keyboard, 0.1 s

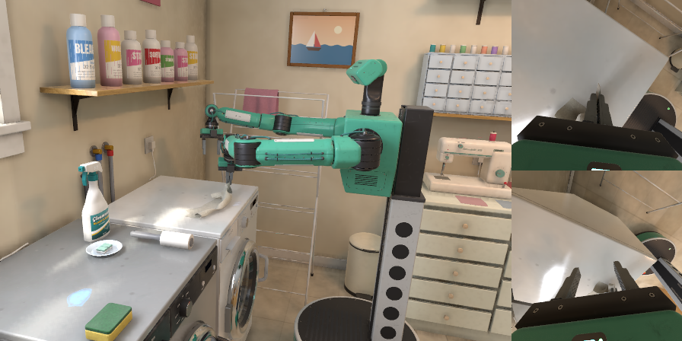R -209 445 1903, 3 97 -24, 93 6 35, 64. L -105 540 1713, -7 97 25, 99 3 15, 3. Camera 603, 1 27 96, 100 -4 0

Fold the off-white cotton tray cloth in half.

L> d5 f8 w6 e3 x3
